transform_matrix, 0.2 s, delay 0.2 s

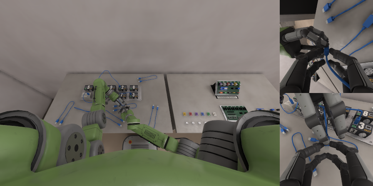R 362 135 80, 59 39 -71, 51 -86 -4, 8, tips 19 -10 145, 18 14 145, -18 4 146, -18 -5 145. L 400 138 105, -39 -63 -67, 61 37 -70, 10, tips 18 13 147, 18 -13 147, -18 -10 147, -18 12 147. Base. Head 0 60. Camera 99 1 848, 49 0 -87, 0 -100 0
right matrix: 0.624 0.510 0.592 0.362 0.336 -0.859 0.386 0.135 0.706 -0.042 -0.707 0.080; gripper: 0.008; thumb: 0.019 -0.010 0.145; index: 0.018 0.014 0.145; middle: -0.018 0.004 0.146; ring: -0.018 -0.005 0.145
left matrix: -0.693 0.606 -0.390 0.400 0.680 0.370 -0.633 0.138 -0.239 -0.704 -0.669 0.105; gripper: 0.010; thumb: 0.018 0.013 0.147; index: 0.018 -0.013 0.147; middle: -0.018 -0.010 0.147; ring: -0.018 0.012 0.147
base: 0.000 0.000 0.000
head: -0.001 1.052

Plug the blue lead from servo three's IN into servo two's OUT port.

right gripper: 0.000; thumb: 0.019 0.018 0.127; index: 0.018 -0.027 0.119; middle: -0.018 -0.035 0.114; ring: -0.018 0.034 0.115
left matrix: -0.693 0.606 -0.390 0.400 0.680 0.370 -0.633 0.137 -0.239 -0.704 -0.669 0.105; gripper: 0.000; thumb: 0.018 0.001 0.142; index: 0.018 0.004 0.139; middle: -0.018 0.011 0.138; ring: -0.018 -0.008 0.139
head: -0.003 1.053
